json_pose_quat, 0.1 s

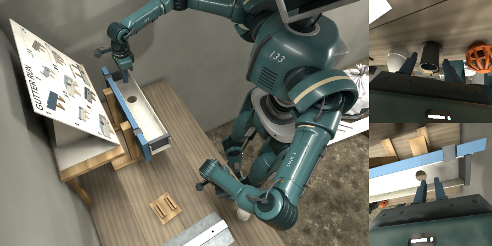R 582 -245 280, 8 2 -100, 25 -97 0, 20. L 242 239 34, -49 13 -86, -26 -96 0, 64. Base. Camera 533 585 1043, -15 -58 -80, -97 24 0
{"right": {"position": [0.582, -0.245, 0.280], "rotation": [0.007, -0.991, -0.128, -0.042], "gripper": 0.020}, "left": {"position": [0.242, 0.239, 0.034], "rotation": [0.035, -0.956, 0.129, 0.261], "gripper": 0.064}, "base": [0.000, 0.000, 0.000]}

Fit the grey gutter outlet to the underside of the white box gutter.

{"left": {"position": [0.243, 0.240, 0.034], "rotation": [0.033, -0.957, 0.129, 0.259], "gripper": 0.024}}
